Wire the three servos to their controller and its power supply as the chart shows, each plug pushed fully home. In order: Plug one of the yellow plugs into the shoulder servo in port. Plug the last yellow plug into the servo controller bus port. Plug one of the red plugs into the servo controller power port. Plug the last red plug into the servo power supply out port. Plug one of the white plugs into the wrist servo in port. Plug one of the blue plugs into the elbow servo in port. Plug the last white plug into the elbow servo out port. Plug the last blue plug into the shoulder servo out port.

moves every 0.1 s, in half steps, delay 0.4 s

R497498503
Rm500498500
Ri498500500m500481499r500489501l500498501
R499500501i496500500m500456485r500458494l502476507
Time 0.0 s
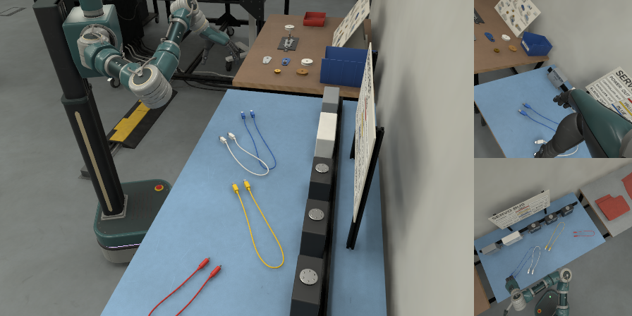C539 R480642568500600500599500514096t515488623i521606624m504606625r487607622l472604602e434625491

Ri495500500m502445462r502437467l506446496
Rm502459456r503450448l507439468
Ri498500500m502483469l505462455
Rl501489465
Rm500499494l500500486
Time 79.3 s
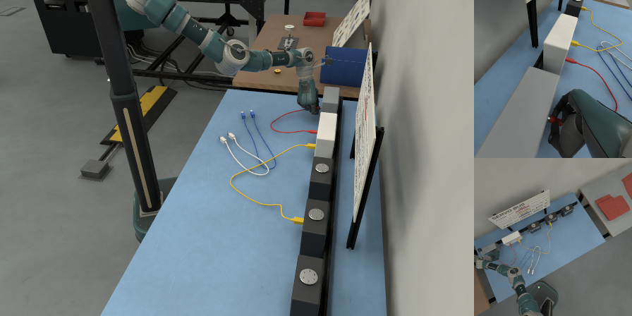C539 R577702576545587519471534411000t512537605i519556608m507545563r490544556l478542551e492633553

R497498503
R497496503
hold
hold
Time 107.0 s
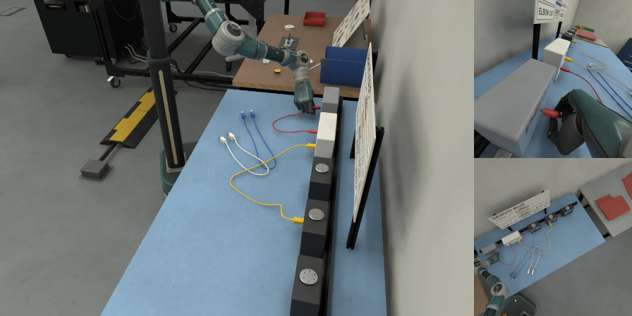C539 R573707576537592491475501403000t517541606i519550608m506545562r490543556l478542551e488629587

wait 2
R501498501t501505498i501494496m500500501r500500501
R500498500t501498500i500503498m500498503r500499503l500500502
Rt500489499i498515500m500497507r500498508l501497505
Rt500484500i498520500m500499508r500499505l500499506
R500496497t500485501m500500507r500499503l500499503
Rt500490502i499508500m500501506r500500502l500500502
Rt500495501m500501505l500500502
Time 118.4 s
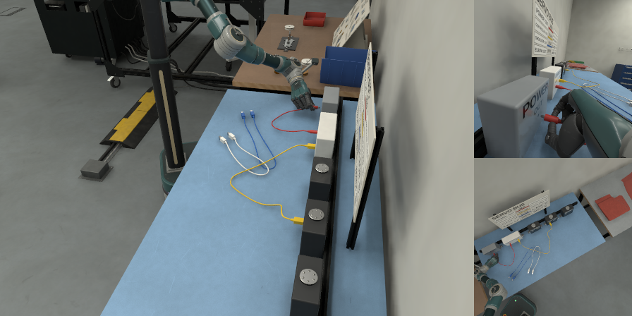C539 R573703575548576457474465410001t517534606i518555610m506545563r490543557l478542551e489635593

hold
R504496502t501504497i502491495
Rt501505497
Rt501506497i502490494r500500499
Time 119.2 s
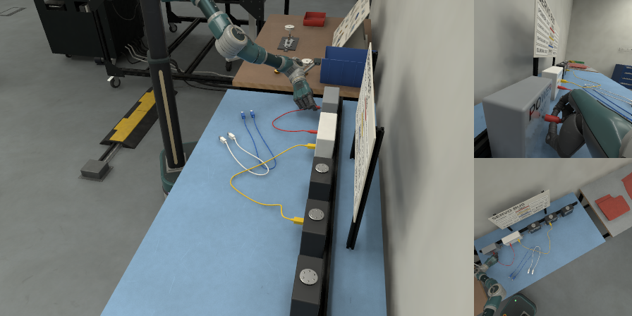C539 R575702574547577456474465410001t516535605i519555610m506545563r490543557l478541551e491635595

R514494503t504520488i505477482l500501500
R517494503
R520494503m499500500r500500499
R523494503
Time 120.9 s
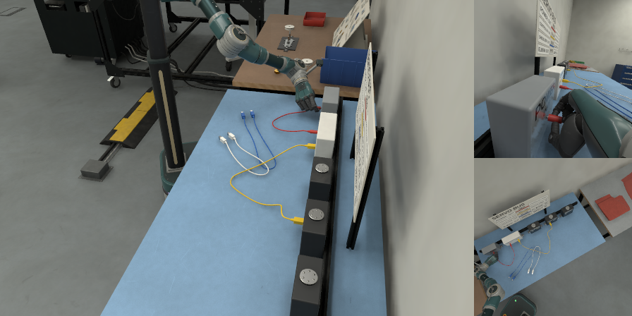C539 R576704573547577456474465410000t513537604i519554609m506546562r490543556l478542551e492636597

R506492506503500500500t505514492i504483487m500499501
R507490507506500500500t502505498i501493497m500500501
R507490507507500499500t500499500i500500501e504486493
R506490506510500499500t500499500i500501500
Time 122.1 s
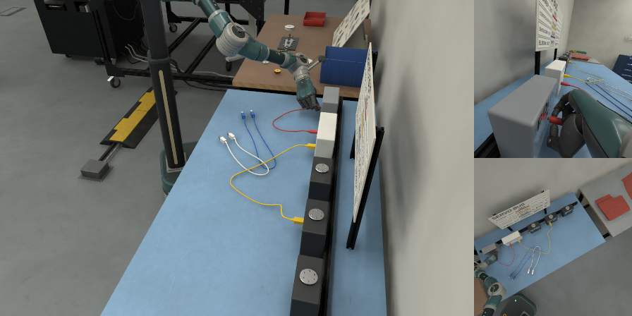C539 R577701575546583469473480406010t513528606i518562608m506545564r490542558l478541552e490631591

R481494507m500501502
R493498504503500500500
Rm500500501r500500501l500500502
hold
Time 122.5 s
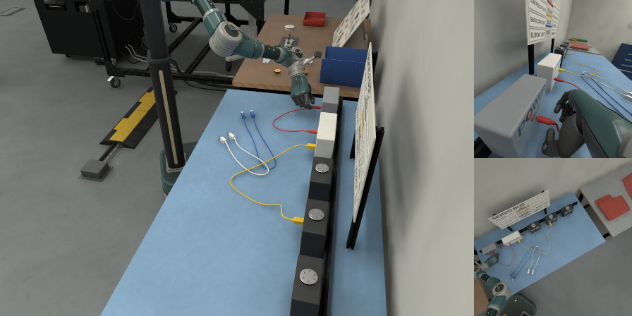C539 R570699576546586478471491405019t517523606i517569607m506543573r490540563l479540556e485628585

hold
Rt501498504i499503506
Rt501488514i498515515
Rt501475517i498528516
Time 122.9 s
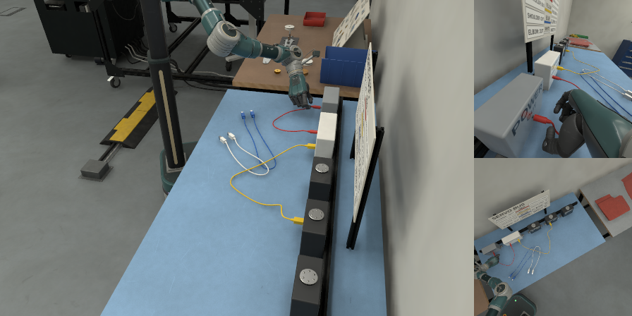C539 R569699577545587481472494404016t517526606i517569608m506544574r490540566l478540559e484627583

Rt498470512i499530508l501499500
Rt499474503
Rt498486499i501508499
Rl500500501
Ri500501500
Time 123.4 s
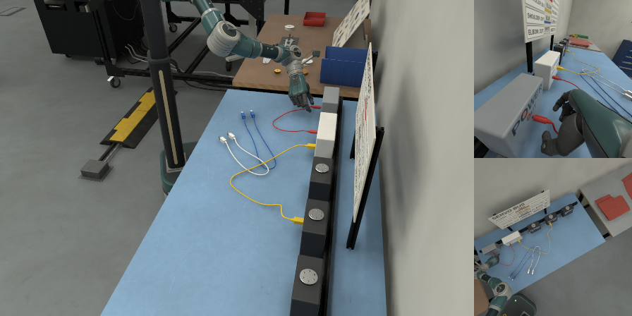C539 R569699577545587481472493404046t518508623i515592625m506543574r490540566l478540559e484627583

Rt499502501i500498501
R496496504t499508501i499493501
R493494504501500501500t499512501i499489501
R493494504t500513501i500489500
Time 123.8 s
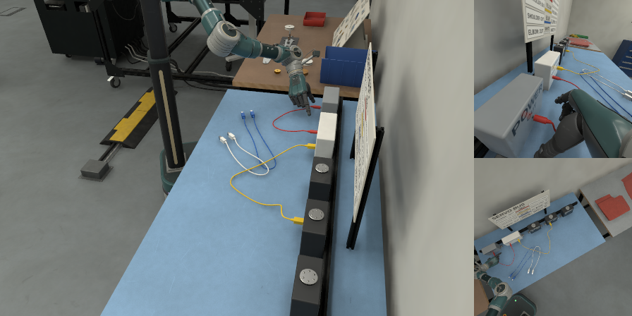C539 R569699577545587481472493404071t516488623i515604624m506543574r490540566l479539559e484627583

hold
Ri500492500
Rt500503498i500488500
Rt500507499i500488500
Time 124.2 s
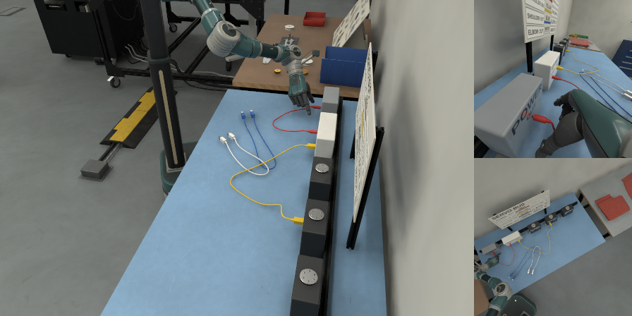C539 R568699577545587481472494404061t515494624i515596626m506543574r490540566l479539560e483627582

Rt500510500i500490500
Rt500511500i500489500
Rt500511500i500488500
Rt500509500i500494500
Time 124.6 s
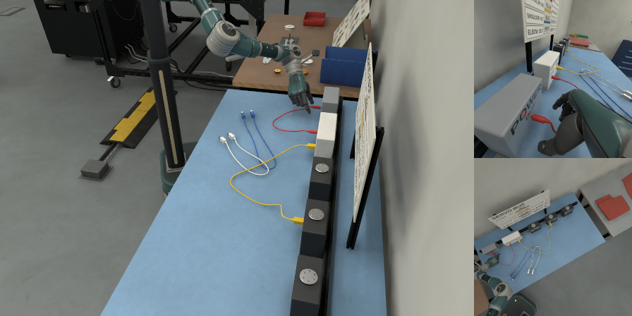C539 R568698577545587481472494404042t515505625i515582626m506543574r490540566l479539560e483627582

Rt500510500i500494500
Ri500498500
Rt500508498i501486497m500500499r500500499l500500499
Rt500501500i500498500m500501500r499500500
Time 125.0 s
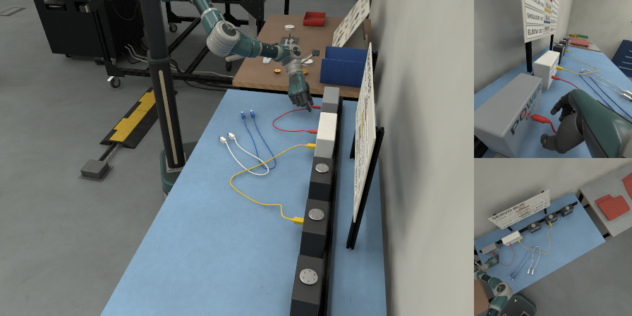C539 R568698577545587481472494404022t515519625i515568626m506543574r490540566l479539560e483627582

Rt500503499i500497499m500501500
Rt501513497i502491497m500500498r500500499l500500499
Rt500502500i500503500m500499500r500500501l500500501
hold
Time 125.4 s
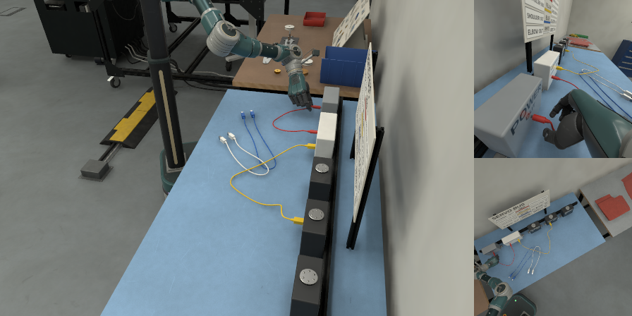C539 R568698577545587481472494404008t515528624i516559625m506543574r490540565l479539559e483627582

Rt499494502i498509502r500500501
Rl501500500
hold
hold
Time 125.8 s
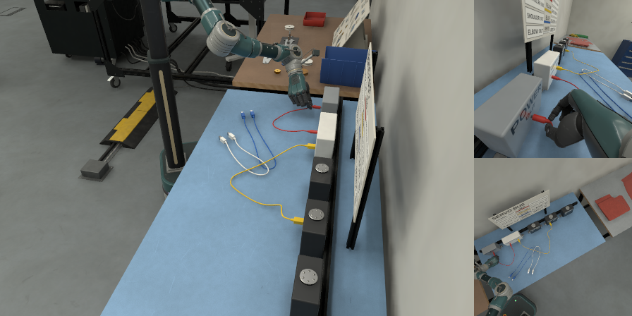C539 R568698577545587481472494404002t516534623i516558624m506543573r490540566l478539559e483627582

hold
hold
Rt500501500
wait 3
R500498500t500505500i500495500
R501496501
R501496501t500505500i501495500
Rt500505500i501495500
Rt500505500i501495500
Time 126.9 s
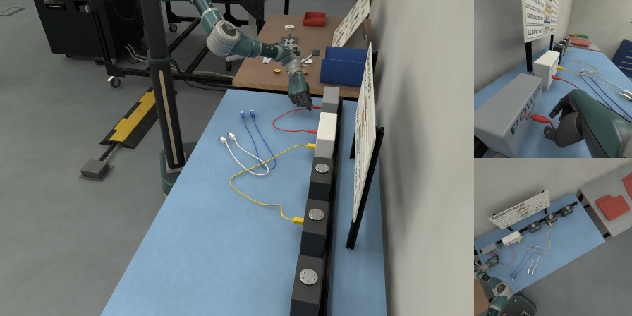C539 R568698577545587481472494404009t515530625i515564625m506543574r490540566l479539560e483627582

Rt500505500i500495500
Rt500501500i500497500
Rt501509497i501491497m500500499r500500499l500500499
Rt502520492i503480492m500500497r500500497l500500497
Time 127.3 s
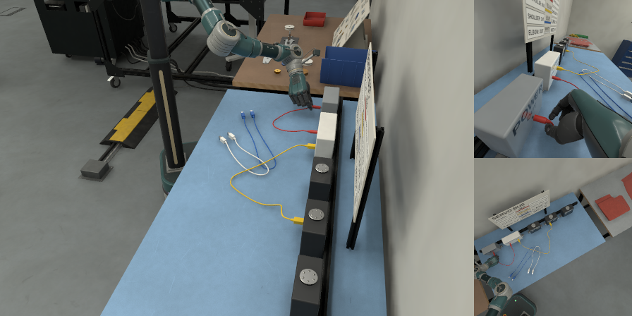C539 R569698577545587481472494404000t515536625i516558626m506543574r490540566l479539560e484627582

Rt503526489i505475488
Rm500500497r500500497l501500497
Ri505475488m500500497r500500497l501501497
Rt502522491i504478490m500500497
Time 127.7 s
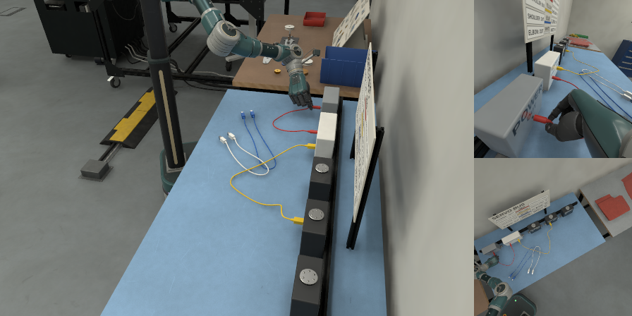C539 R569698577545587481472494404000t515538625i516555626m506543573r490540566l479539559e484627582

R501500504t502519493i503481492m500500497r500500497l500500498
R504502507t502520492i503480491m500500497r500501497l500500498
R508500506t502522491i502477490m500500497l500500498
R515496505t503524489i500473487m500500497r500501498l500501498
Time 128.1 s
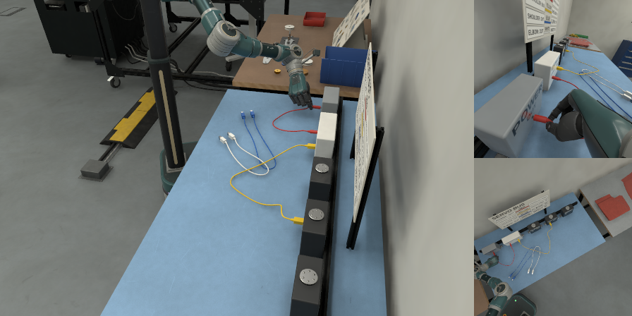C539 R569698577545587481472494404000t515540624i516554626m506543569r490540562l479540555e483627582

R518496502t504528487i502469484r500501498
R518496502t507530484i507466481m500501498l500501499
R520494500t508532482i508464478r500501499l500501499
R523492501t508532480i508463475m500501499r499501499
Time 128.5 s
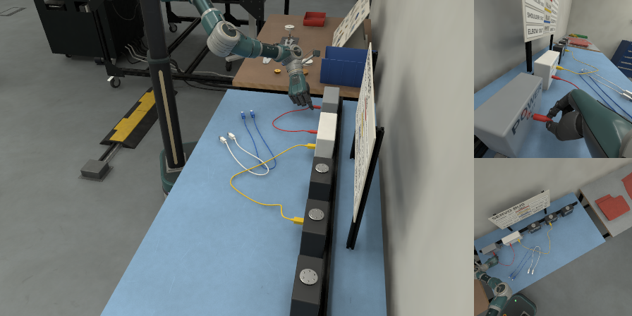C539 R569699578544588481471494404000t513542624i518555626m506543566r490541558l479540553e484628584

Rm500501499
Rr500501499
R520492500t510529482i508464476
hold
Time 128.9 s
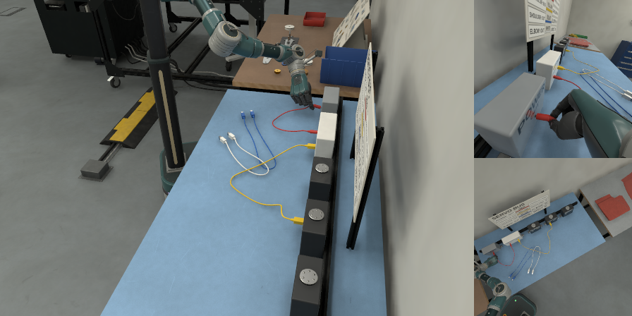C539 R570699577544588481471493405000t511549621i517552625m506544563r490542557l478541551e486628585

Rt511526485i508467479
R517496503t510520490i506472485
R514502503t509516493i505476488
R511506503t509513495i504479490
R508508503t509511496i504481491
R504506504t508510496i503483492
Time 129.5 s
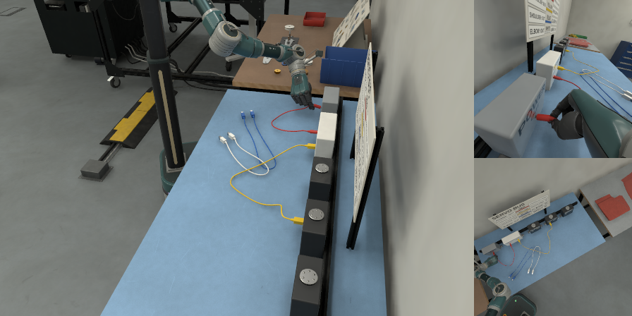C539 R571699577543588480470493405000t508550620i517551625m506545563r490543556l478542551e486628585

R501502504t508509497i503484493
Ri502485494
Rt508508497i502486494
Rt508508497
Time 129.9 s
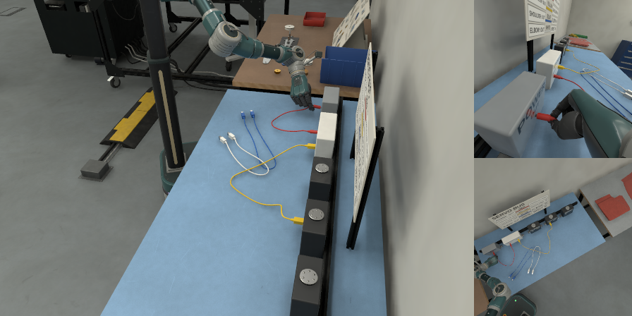C539 R571700577544588481471493405000t508549621i517551625m506545563r490543556l478542551e485629585

hold
R506494503i497487494
Ri496488495
Rt504506498i497489495m500500501
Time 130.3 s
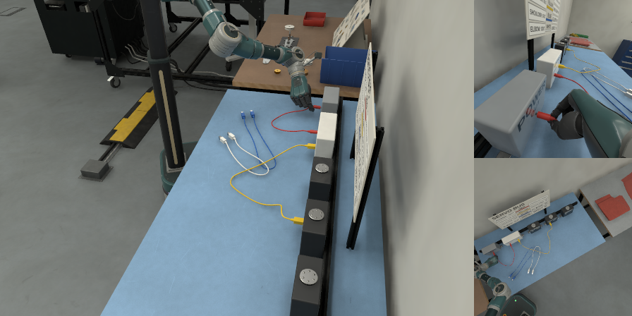C539 R570701578544588481471494404000t511549621i520551625m506545562r490543556l478542551e485629585

Rt506498501i500497498m500499504r500500503l501499502
R499496501t506488503i498507500m500500507r500499504l501498505
R496498501501500501500t506484503i498512501m500499509r500498508
R494496500503502506500t507484503i498512501m500500504r500499504l500499503
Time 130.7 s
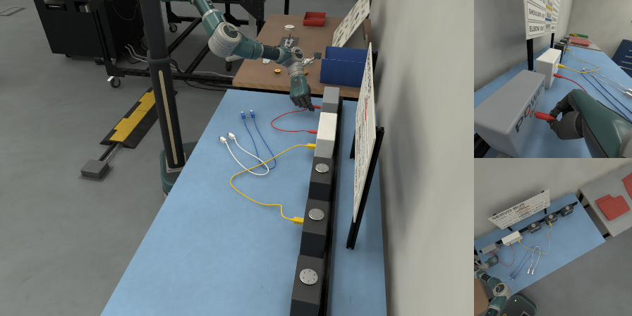C539 R570701577544588481471494404000t509548621i518550625m506545562r490543556l478542551e485629585

R494494500503504511500t502492501m500500502l500500502
R494492500505504517500i500502500m500500502r500500502l500500502
R497492503508504523500r500499503
R499490501508506526500l500500502
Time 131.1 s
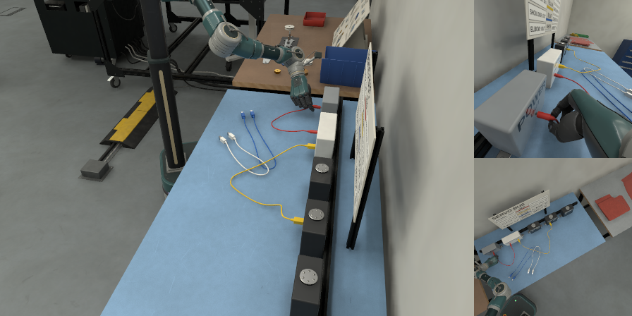C539 R570701578544588482471494404001t514535624i516559625m506544571r490541562l479540556e485629585

R500488503508506526500m500499501e532492516
R501488501509506527500e535490519
R501490499509506527500
R501492501508506523500
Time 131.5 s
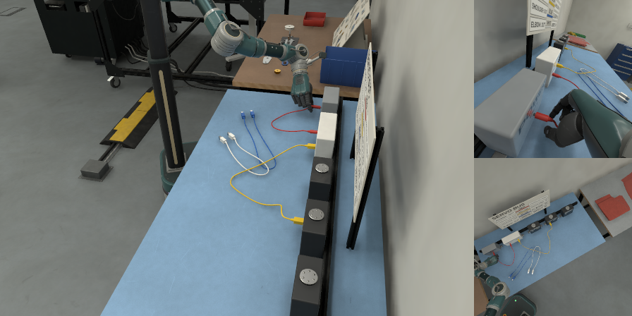C539 R569700577530594484469494405008t515530624i516563625m506544573r490540565l479539558e489628587

R501494501507504519500
R499496501504504513500
R499498501501502507500
hold
